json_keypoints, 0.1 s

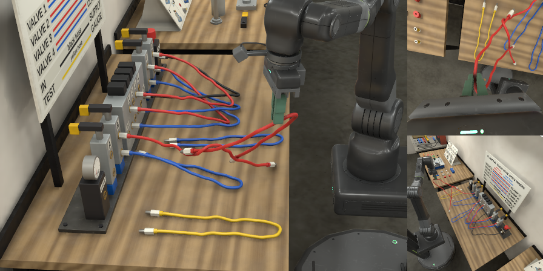R 329 430 335, 7 2 -100, 28 -96 0, 7. Base. Camera 302 1563 1025, 13 -83 -54, -99 -13 -5
{"arm": {"points": [320.6, 428.0, 454.6, 325.1, 443.5, 334.9, 332.7, 417.4, 334.9]}, "base": [0.0, 0.0, 0.000]}

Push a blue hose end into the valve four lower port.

{"arm": {"points": [308.6, 449.5, 459.9, 314.5, 462.2, 340.3, 319.4, 442.8, 340.2]}, "base": [-0.1, 0.0, 0.000]}
